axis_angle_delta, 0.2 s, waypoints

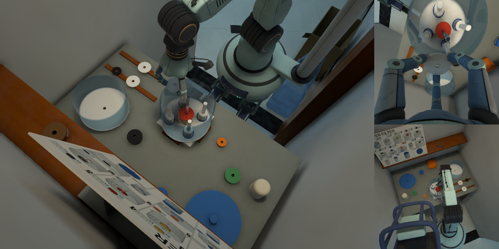R 350 -90 219, 0 -1 -100, 100 2 0, 47, tips 0 -31 146, 28 16 146, -28 15 146. Base. Camera 713 192 916, -36 -22 -91, -62 79 6

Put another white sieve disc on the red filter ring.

position: -0.5 3.8 0.3; rotation: 0.95 0.31 0.08 0.6; gripper: 3.2; thumb: 0.0 1.3 -0.4; index: -2.0 -1.1 -0.8; middle: 2.0 -0.7 -0.7
base: 0.0 0.0 0.0
